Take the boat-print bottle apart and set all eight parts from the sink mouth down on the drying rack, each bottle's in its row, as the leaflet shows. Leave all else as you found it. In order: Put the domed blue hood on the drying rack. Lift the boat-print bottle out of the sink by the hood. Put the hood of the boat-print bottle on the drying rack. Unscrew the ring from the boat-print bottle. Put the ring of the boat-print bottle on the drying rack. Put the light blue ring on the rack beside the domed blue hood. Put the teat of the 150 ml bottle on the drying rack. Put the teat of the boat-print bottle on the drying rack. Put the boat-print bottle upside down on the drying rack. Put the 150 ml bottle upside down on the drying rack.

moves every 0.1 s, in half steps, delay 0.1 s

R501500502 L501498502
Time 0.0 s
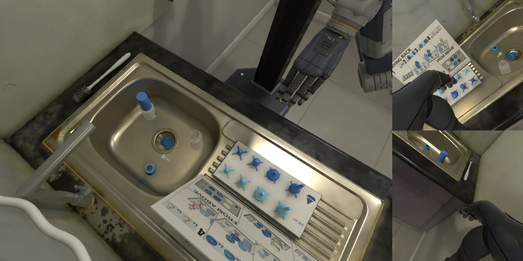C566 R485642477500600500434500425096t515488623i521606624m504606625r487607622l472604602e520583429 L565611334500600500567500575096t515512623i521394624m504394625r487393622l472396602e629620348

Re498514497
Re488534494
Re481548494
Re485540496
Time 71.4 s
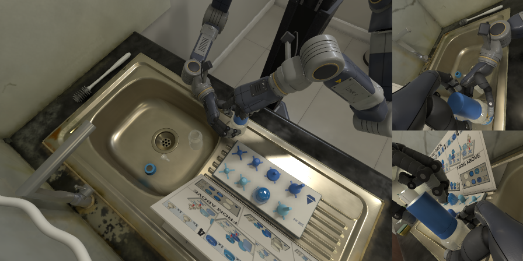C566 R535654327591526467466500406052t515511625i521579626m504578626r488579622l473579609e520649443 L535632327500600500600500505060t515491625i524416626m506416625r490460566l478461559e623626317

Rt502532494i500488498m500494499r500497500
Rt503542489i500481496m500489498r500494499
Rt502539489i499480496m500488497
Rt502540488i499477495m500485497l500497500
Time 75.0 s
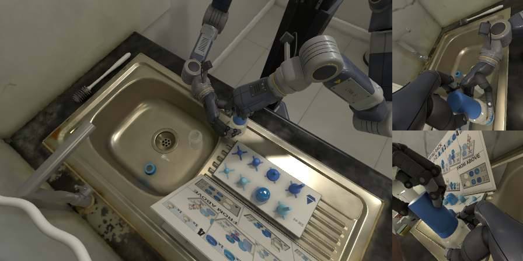C566 R535654327591526467466500406048t516515625i521578626m504578625r488578622l472573609e520649443 L535632327500600500600500505033t515476624i524428625m506428625r490460560l479461554e623626317

L501496501
Rt499540487 Lr500499499l500499498
L501494501500500500500
L501492501
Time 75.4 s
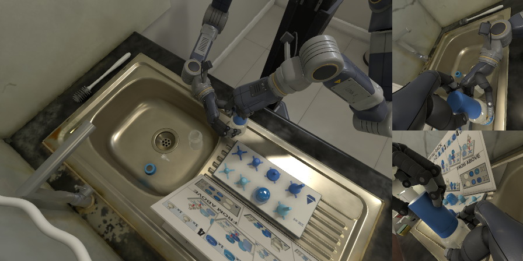C566 R535654327591526467466500406048t516515624i521578626m504578625r488578622l472573609e520649443 L535632327500600500600500505033t515476624i524428625m506428625r490459557l478459552e623626317

L501492501r499499499
L501490501
L500490503
L500492503
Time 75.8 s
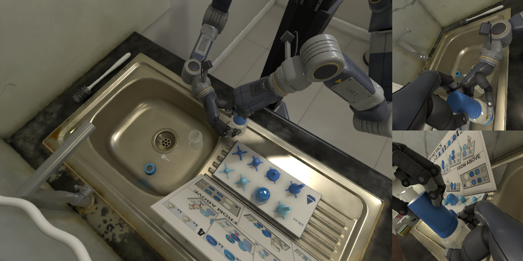C566 R535653327591526467466500406048t516515624i521578626m504578625r488578622l472573609e520649443 L535631327500600500600500506033t515476624i524428625m506428625r490458556l478459551e622626316

L501494501
L501494501
hold
L503496503
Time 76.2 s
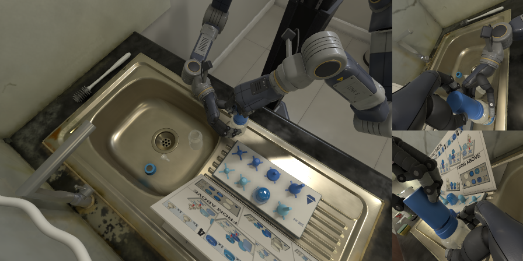C566 R535654327591526467466500406048t515514624i521578626m504578625r488578622l473573609e520649443 L535629327500600500600500506033t514476624i524428625m506428625r490458556l478459551e622625315

L501494501
L501494501
hold
hold
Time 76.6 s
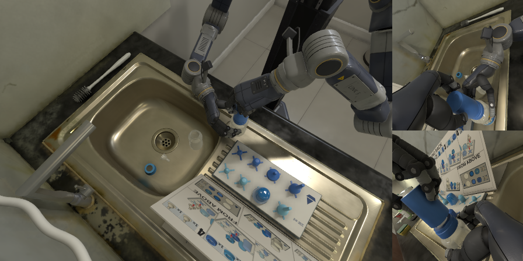C566 R535654327591526467466500406048t515514624i521578626m504578625r488578622l473573609e520649443 L535628327500600500600500506033t514476624i524428625m506428625r490458556l478459551e621624315

L501486501t505466488i497518495m500517494r500499499
L501474501t504471490i497515496m500514495l500499500
L500470503t504475492i497513497m500513496
L500470503t503477493i498512497m500512496
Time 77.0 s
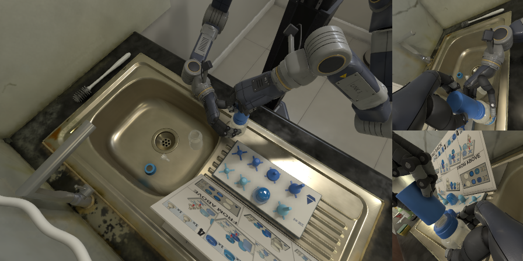C566 R535654327591526467466500406048t515514624i521578626m504578625r488578622l473573609e520649443 L535627327500600500600500506033t514476624i524428625m506428625r490458556l478459551e620623314

L500470500t502479494i498511497m501511496
L499470501t502480495m501510497
L500470503t501481495i499510498m500509497
L504472499i499509498e495476486
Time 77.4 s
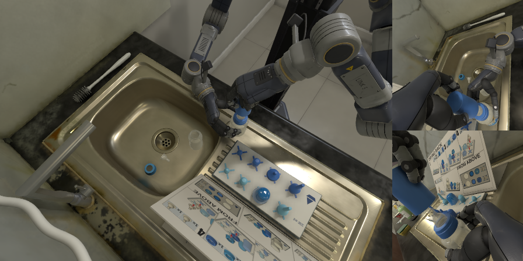C566 R535654327591526467466500406048t515514624i521578626m504578625r488578622l473573609e520649443 L535619327500600500600500505034t515477624i523428625m507428625r490457556l478458551e617618311

L514486480500496500500t501481495
Rt501541488 L526500461501490501500t501482496
L533506452501488501500
L534506451500488503500m500508498
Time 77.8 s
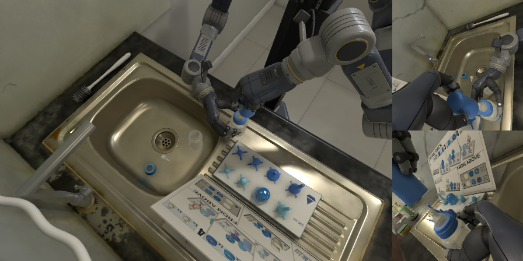C566 R535654327591526467466500406048t515514624i521578626m504578625r488578622l473573609e520649443 L538616322500600501600500509035t515477624i523428625m506428625r490457556l478458551e620617309

L534508451500488503500t501482496
L531508451500488503500
L531508451500488503500
L531510454501490501500e532508512
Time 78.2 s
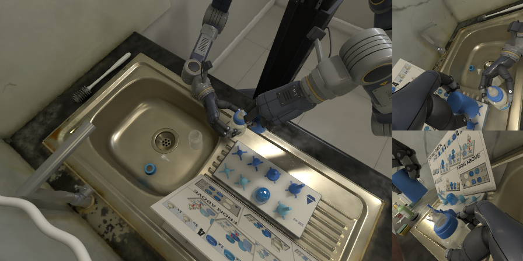C566 R535654327591526467466500406048t515514624i521578626m504578625r488578622l473573609e520649443 L545618311497600501598502518035t515478624i523428625m506428625r490457556l478458551e628620312

L525518462500494500500
L520526471
L518528476
L517528474
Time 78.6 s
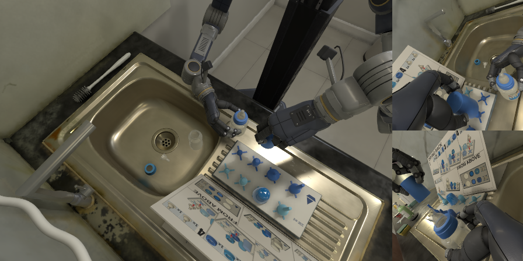C566 R535654327591526467466500406048t515514624i521578626m504578625r488578622l473573609e520649443 L550621303497600501597503523035t515478624i523428625m506428625r490457556l478458551e634623316

L517528474
L517528474
Rt502541488 L518528476
L518528476
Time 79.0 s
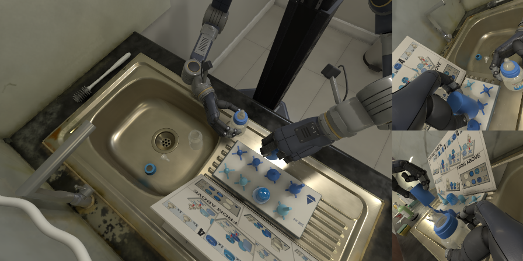C566 R535654327591526467466500406048t515514624i521578626m504578625r488578622l473573609e520649443 L554629296497600501597503523035t515478624i523428625m506428625r490457556l478458551e637627320

L516528475
L516528475
L516528475
L516526475
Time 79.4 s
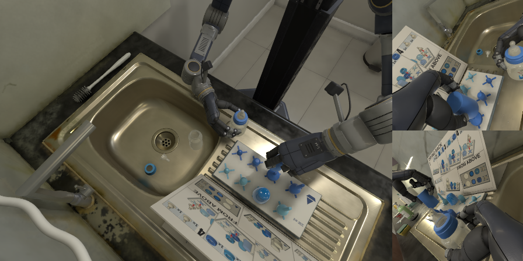C566 R535654327591526467466500406048t515514624i521578626m504578625r488578622l473573609e520649443 L558635290497600501597503523035t515478624i523428625m506428625r490457556l478458551e639630324

L509516486
L503504497
hold
hold
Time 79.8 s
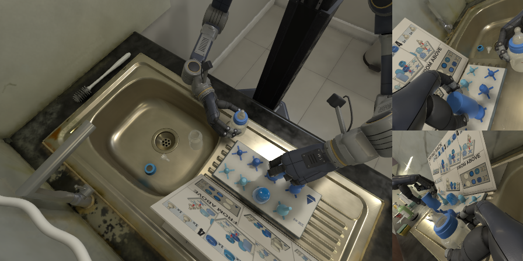C566 R535654327591526467466500406048t515514624i521578626m504578625r488578622l473573609e520649443 L560639286497600501597503523035t515478624i523428625m506428625r490457556l478458551e640631325

hold
hold
L498498504
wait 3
L500508503
